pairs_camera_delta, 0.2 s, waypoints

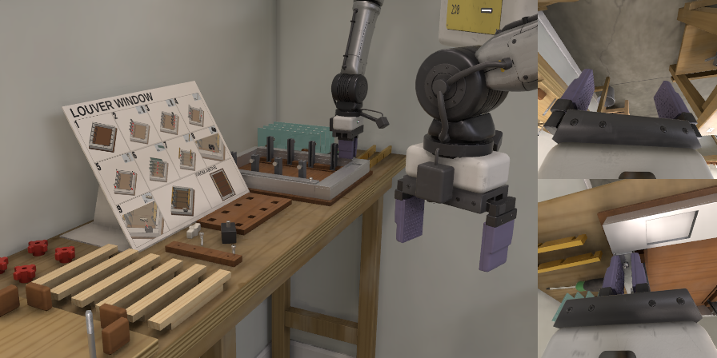R 210 -70 1635, 1 96 28, -47 25 -85, 15. L 197 68 670, 0 96 28, 66 21 -72, 94. Base. Camera 453, 0 -96 -28

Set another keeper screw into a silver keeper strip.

R: position x=+0 y=-15 z=-5 | base forward=+0 left=+0 turn_left=+0.0
